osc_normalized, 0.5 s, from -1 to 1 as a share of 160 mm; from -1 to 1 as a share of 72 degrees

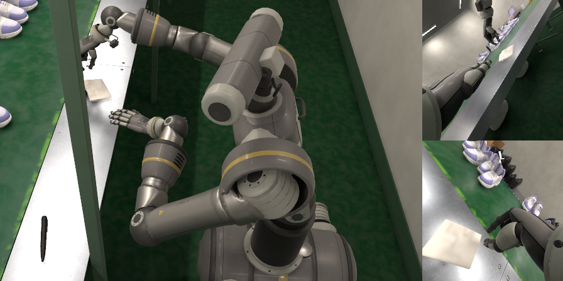R 706 -461 886, 0 1 -100, 95 31 0, 5, tips 13 27 105, 18 52 106, 5 36 58, -8 34 51, -18 33 47. L 513 -215 837, 35 -14 -93, -78 50 -37, 25, tips 47 -87 62, 23 -120 81, 3 -129 86, -15 -122 82, -33 -103 71. Camera 360 800 1910, -6 -69 -73, -99 -2 11

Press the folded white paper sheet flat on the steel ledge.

[0.027, 0.020, -0.280, 0.000, 0.000, 0.000, 0.89, 0.000, 0.000, 0.000, 0.000, 0.000, 0.000, 0.000, 0.000, 0.000, 0.000, 0.000, 0.000, 0.000, 0.000, 0.000, 0.000, 0.000, 0.000, 0.000, 0.000, 0.000, 0.38, 0.000, 0.000, 0.000, 0.000, 0.000, 0.000, 0.000, 0.000, 0.000, 0.000, 0.000, 0.000, 0.000, 0.000, 0.000]
